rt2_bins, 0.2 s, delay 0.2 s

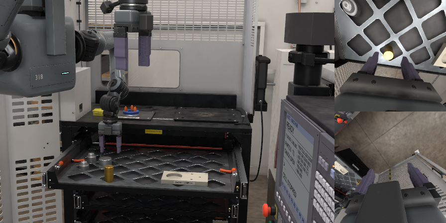R 579 -276 1628, 0 0 -100, 0 -100 0, 94. L 78 365 1170, 0 0 -100, 94 35 0, 64. Base. Camera 1120 -1177 1726, -44 88 -20, 89 45 2

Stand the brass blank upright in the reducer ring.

0 128 128 128 128 128 128 0 129 125 117 128 128 128 83 128 128 128
